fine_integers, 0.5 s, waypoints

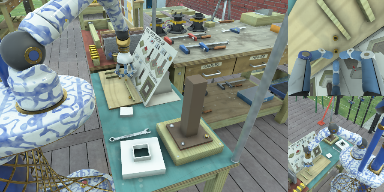R 427 369 799, -1 -1 -100, 95 31 -1, 20, tips 0 -18 133, 15 9 132, -16 9 133. Base. Camera 224 -611 1349, 25 78 -57, 95 -31 -2
42723,36907,79888,18475,25402,-178,2012,0,-1773,13276,1546,940,13225,-1585,925,13255,0,0,0

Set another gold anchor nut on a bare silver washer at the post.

42876,36734,76770,18335,25656,-81,1989,0,-1756,13269,1557,938,13218,-1598,925,13249,12,-8,2
